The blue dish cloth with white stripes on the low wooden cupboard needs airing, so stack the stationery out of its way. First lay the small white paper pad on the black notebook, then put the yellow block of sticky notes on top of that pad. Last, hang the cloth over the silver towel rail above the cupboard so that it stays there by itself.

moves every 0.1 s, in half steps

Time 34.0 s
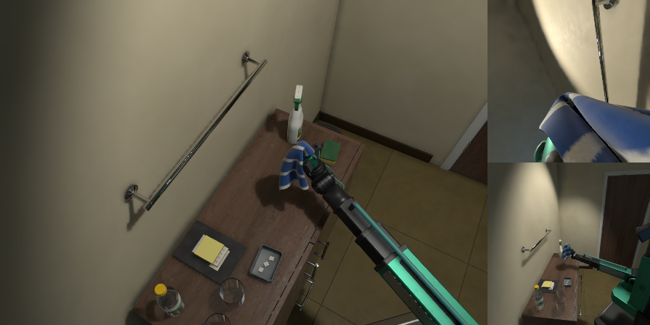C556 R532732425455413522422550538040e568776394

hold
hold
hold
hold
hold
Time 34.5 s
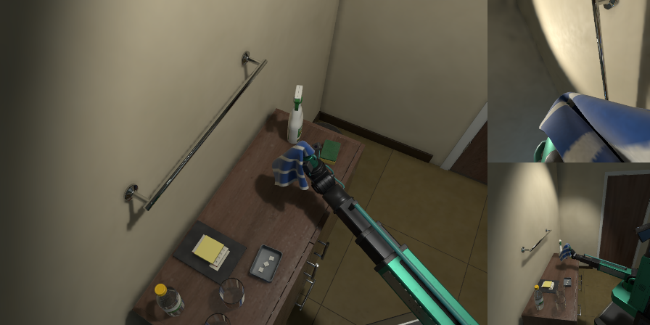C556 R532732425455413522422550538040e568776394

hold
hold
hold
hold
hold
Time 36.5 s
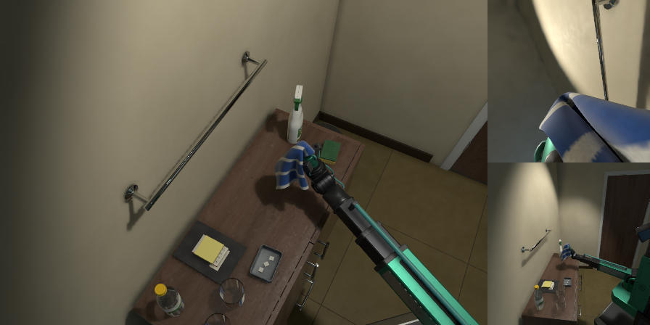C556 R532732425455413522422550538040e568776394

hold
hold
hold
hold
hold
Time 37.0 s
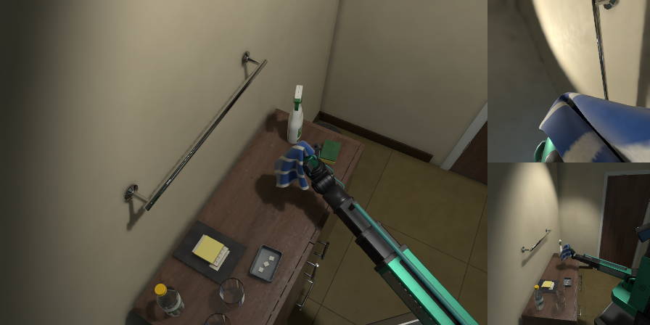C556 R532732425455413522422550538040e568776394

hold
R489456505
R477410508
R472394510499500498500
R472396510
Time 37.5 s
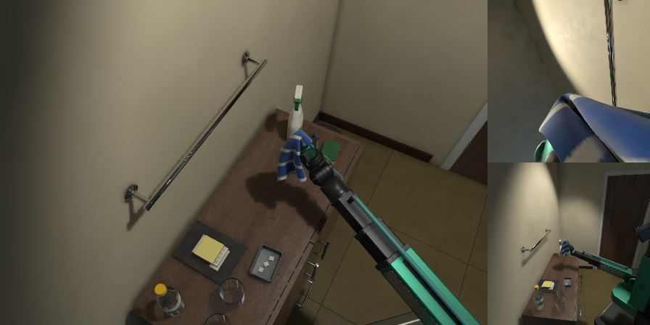C556 R528717426455414522422550538040e565763396

R474398510
R474398510
R474398510
R474398510499500498500
R474398510
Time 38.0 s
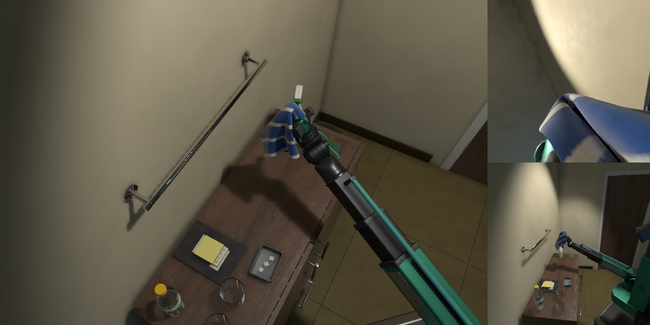C556 R521688429454414522423551538040e557738399

R474398510
R474398510
R474396510499500498500
R474398510
R473400512
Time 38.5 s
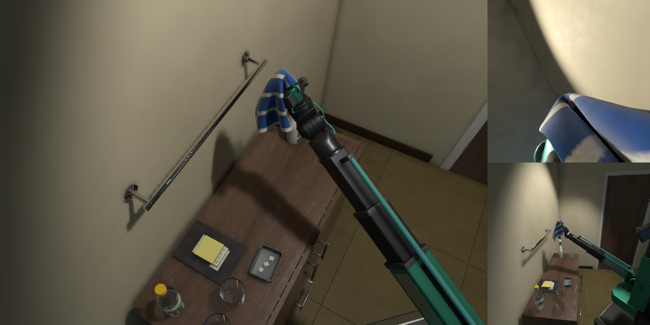C556 R514660432453415523423552538040e550712403

R465402516
R458406519499500498500
R451418522
R447430524499500498500
R439444530
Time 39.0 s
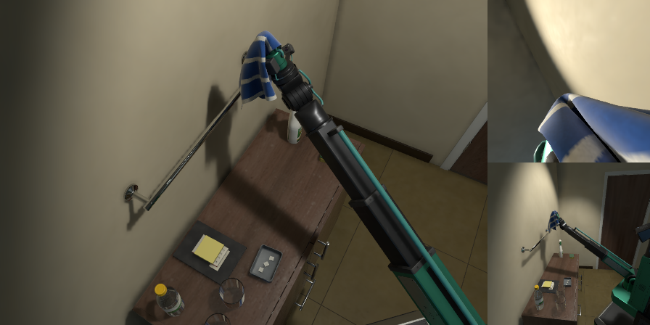C556 R501636437452415523424553537040e538689409

R434458534499500498500
R427472537
R427484537497500497500
R427498537496500495500
R436516533498500495500
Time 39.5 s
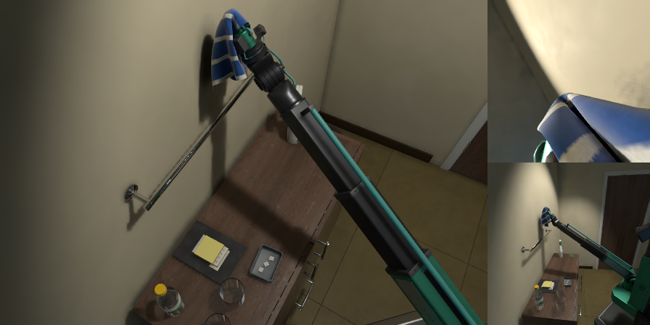C556 R482629447450417525426556536040e521682419

R461538520498500495500
R482554508497500493500
R495564502496500491500
R500564500496500491500
R502566499496500491500
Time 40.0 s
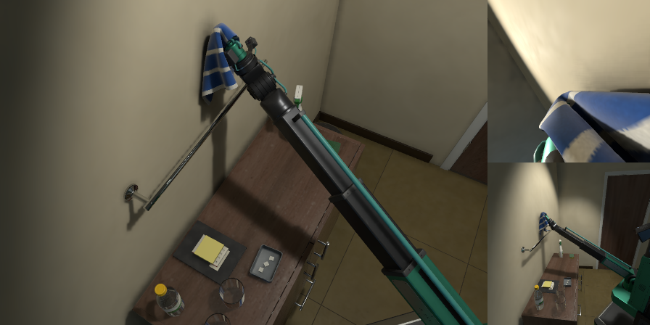C556 R476644450444422527430562535040e518693420

R500564500496500491500
R500564500496500491500
R500566500497500493500
R502566499497500493500
R507560497498500495500
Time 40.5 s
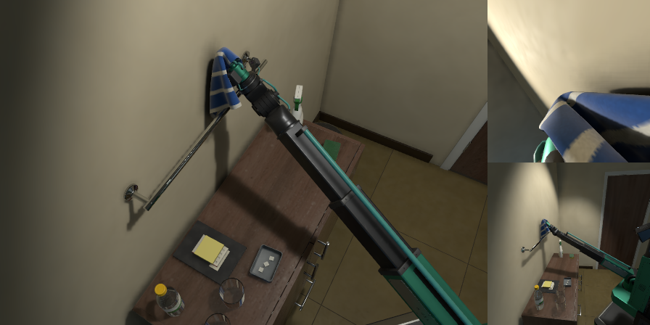C556 R476662450439427530435568532040e521707418

R517554490500500500500
R525544487502500504500
R531538482503500507500
R533536481504500509500
R533536481504500509500
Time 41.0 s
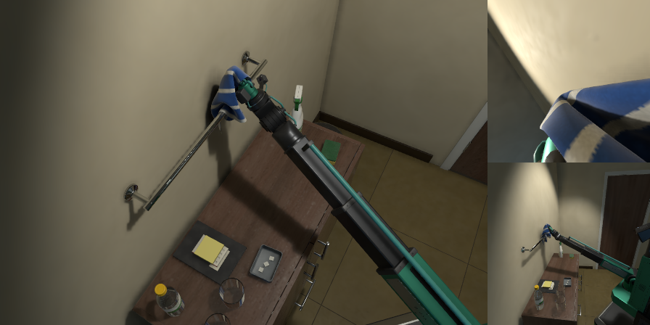C556 R483674446441424529432565533040e527720415

R533534481504500509500
R533534481504500509500
R533536481505500511500
R533534481506500513500
R531536482507500515500
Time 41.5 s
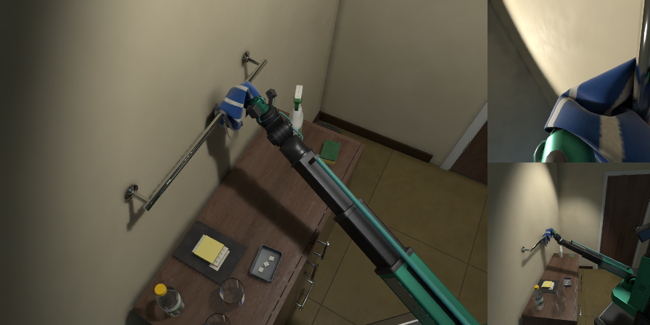C556 R492684440449418525426557536040e532731410

R529540482508500514500
R528540483508500514500
R522544486507500516500
R516548491507500515500
R510550493507500515500
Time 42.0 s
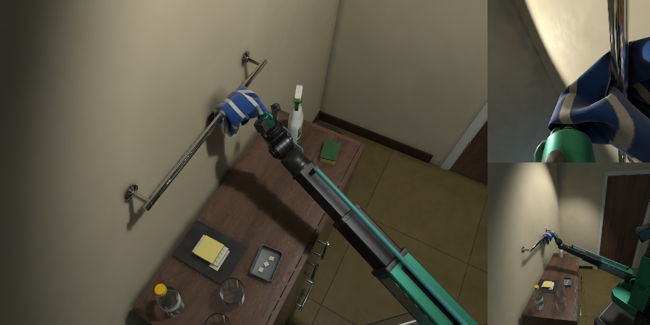C556 R498696436461410519419543540040e533745409

R509546496506500513500
R505530498503500507500
R502508499
hold
hold
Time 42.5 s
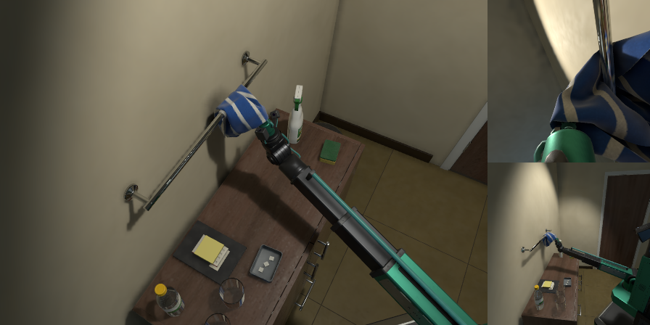C556 R500702436467407517417537541040e532752409

hold
hold
hold
hold
hold
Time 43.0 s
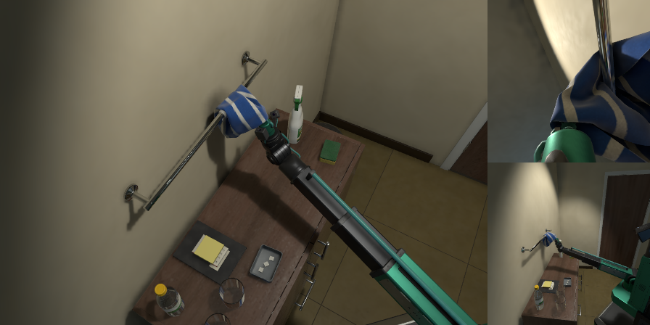C556 R500702436466407517417537541040e532752409

hold
R493520503502500504500
R486540508503500507500
R483548512503500507500
R481546511505500506500
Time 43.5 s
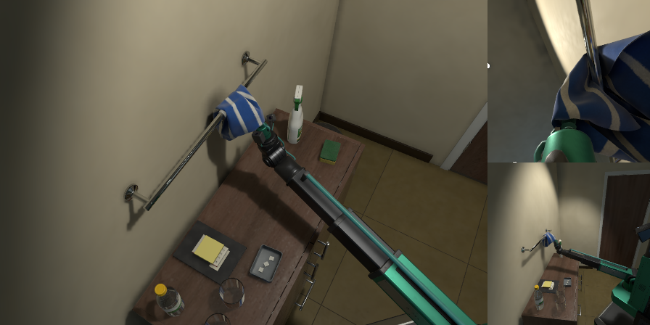C556 R497709437470406515415533541040e528759412

R475540513505500506500
R471536518504500509500
R468530521504500509500
R464526523503500507500
R462520522
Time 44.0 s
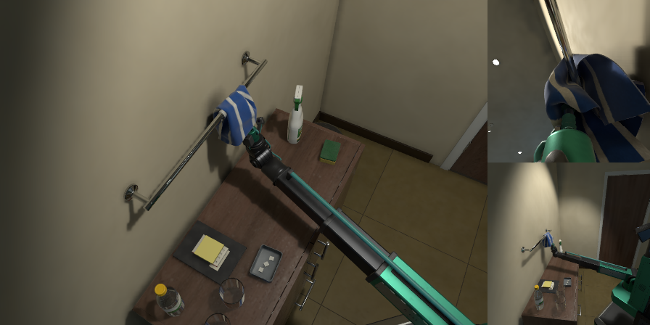C556 R489719442477403511413525543040e517768419

R460518522502500504500
R459516525
R461514526
R476506515
hold
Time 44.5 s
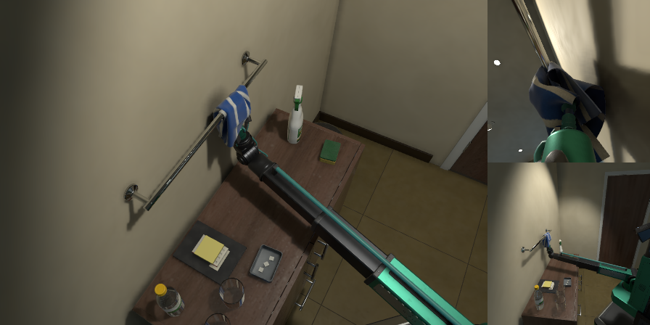C556 R479723448479403511413524543040e507771425

hold
hold
hold
hold
hold
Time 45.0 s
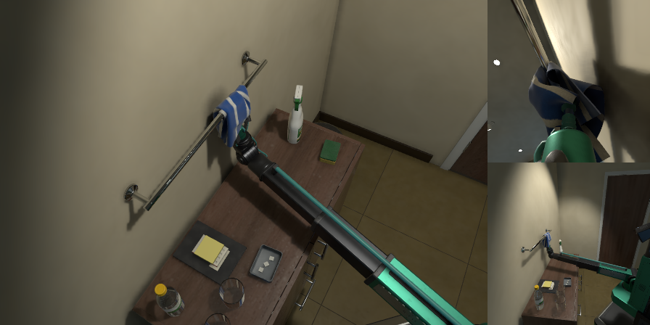C556 R479723448479403511413524543040e507771425

hold
hold
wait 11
R495512498499500498500
R492524497
R489530496499500498500
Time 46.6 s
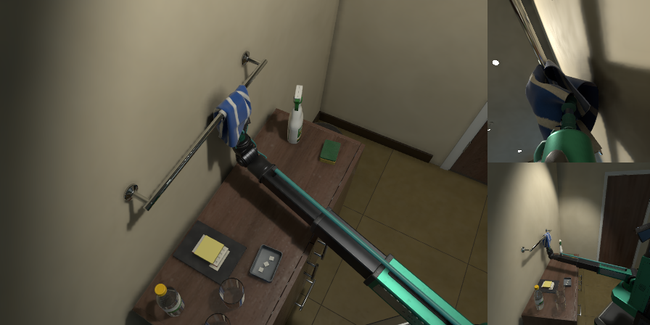C556 R478726448478403511413525543040e506774425

R489526496499500498500
R494516496
hold
R500500500
hold
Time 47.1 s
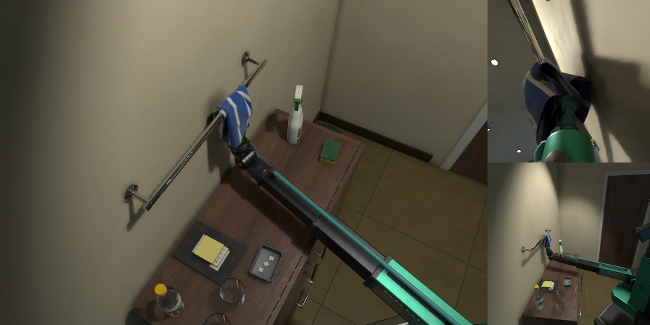C556 R477729447477403511413526543040e505777424

hold
hold
hold
hold
hold
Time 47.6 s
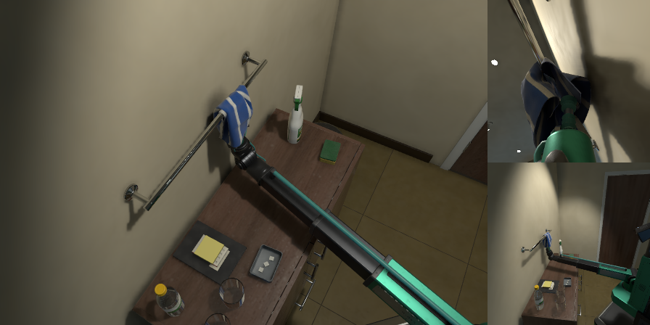C556 R477729447477403511413526543040e505777424

hold
R502524499498500496500
R502548499497500493500
R502558499496500491500
R502558499496500491500
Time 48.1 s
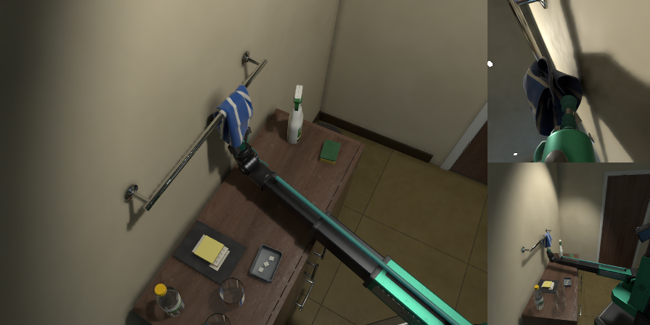C556 R477739447472405514415531542040e508784423

R505558498492500486500
R511558495489500481500
R521552488489500474500
R529544482487500471500
R550530471485500472500
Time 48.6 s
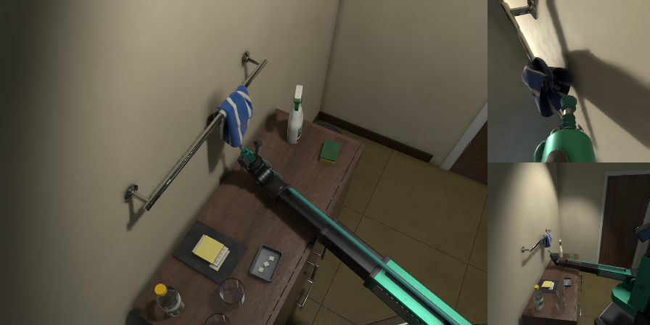C556 R483753444453415523424553537040e520793416

R569516458487500475500
R581506451490500478500
R586500448491500480500
R583496452492500482500
R584496449493500484500
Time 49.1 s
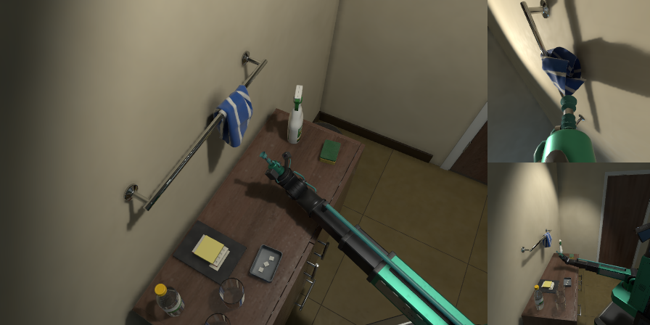C556 R505754430437428531436570532040e548789398

R586496448493500484500
R579498451492500486500
R549498472494500492500
R516498493498500496500
R500500500
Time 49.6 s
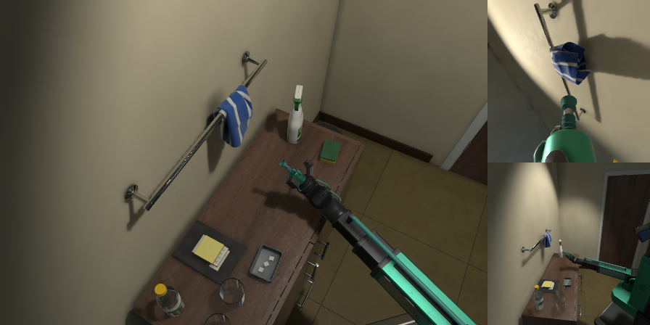C556 R518753422431436534442577528040e567785386

hold
hold
hold
hold
hold
